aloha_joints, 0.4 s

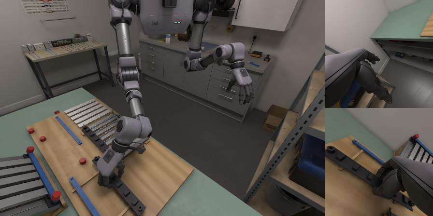R joints 23 2 56 -33 -63 71, 571 -377 44, 0 0 -100, 49 -87 0, 29, tips 15 26 124, 22 69 125, 5 69 125, -12 41 59, -27 38 54. L joints -5 -4 131 -3 -89 -2, 410 260 214, 0 0 -100, -100 0 0, 96, tips 15 12 123, 26 -105 124, 5 -106 125, -16 -106 122, -40 -102 103. Torso joints 655. Base. Camera 933 -315 634, -76 27 -60, 32 95 2
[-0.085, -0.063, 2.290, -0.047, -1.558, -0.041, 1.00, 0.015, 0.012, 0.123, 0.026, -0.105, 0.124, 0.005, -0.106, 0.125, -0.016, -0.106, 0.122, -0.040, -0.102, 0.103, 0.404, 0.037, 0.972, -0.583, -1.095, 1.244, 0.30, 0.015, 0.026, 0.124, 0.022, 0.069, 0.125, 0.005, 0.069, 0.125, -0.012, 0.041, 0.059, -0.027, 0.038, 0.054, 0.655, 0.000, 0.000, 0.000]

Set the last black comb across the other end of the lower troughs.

[-0.086, -0.062, 2.290, -0.046, -1.558, -0.041, 1.00, 0.015, 0.012, 0.123, 0.026, -0.105, 0.124, 0.005, -0.106, 0.125, -0.016, -0.106, 0.122, -0.040, -0.102, 0.103, 0.278, 0.010, 1.333, -0.530, -1.247, 1.028, 0.15, 0.017, 0.045, 0.119, 0.022, 0.059, 0.123, 0.005, 0.059, 0.122, -0.012, 0.042, 0.056, -0.027, 0.039, 0.052, 0.655, 0.000, 0.000, 0.000]
